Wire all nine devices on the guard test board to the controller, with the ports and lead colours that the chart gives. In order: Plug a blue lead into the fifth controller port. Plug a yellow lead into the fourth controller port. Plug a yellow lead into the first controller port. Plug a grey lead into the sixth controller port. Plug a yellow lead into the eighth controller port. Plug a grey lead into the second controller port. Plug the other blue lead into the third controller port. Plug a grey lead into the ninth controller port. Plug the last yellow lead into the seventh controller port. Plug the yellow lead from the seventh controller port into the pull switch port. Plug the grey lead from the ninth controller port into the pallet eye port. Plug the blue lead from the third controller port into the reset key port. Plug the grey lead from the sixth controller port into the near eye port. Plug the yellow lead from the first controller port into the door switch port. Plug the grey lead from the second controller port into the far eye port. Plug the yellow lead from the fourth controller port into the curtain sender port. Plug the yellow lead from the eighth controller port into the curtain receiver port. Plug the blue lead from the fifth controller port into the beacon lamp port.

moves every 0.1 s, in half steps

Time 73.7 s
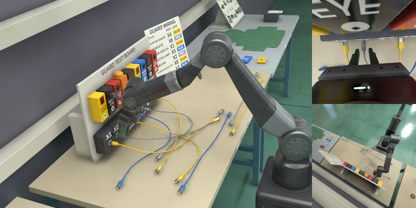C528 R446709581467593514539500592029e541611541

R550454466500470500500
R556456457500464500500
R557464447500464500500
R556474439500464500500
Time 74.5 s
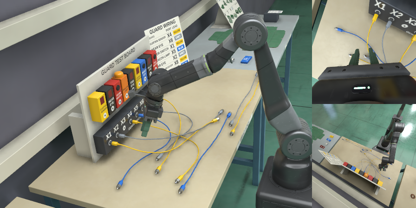C528 R469698557464593495487500599029e566596534

R551498427500462500500
R550502429498464500500
R550506429498464500500
R550510429500464500500
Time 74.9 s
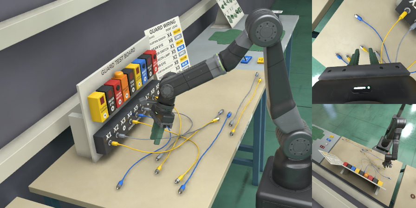C528 R479698544466593486463500593029e575593530

R550512429500464500500
R550516429498464500500
R548522431498464500500
R547530435500462500500
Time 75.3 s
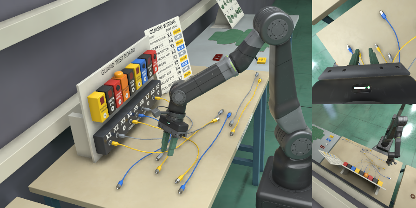C528 R491702526471593477436500577029e581591528

R546538440500462500500
R543546446498464500500
R534554456498466500500
R524558473498470500500
